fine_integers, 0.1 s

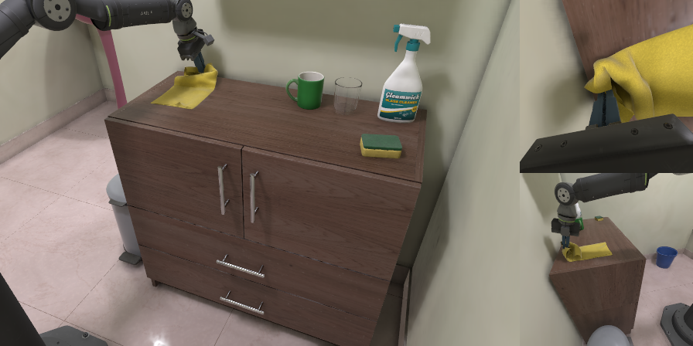R 857 -223 562, 33 -10 -94, -95 -2 -33, 3. Camera -261 -879 1042, 75 29 -59, 36 -93 0
85734,-22287,56173,-20845,20772,-4548,259

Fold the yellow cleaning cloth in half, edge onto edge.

87956,-22226,54425,-20265,20241,-5667,11
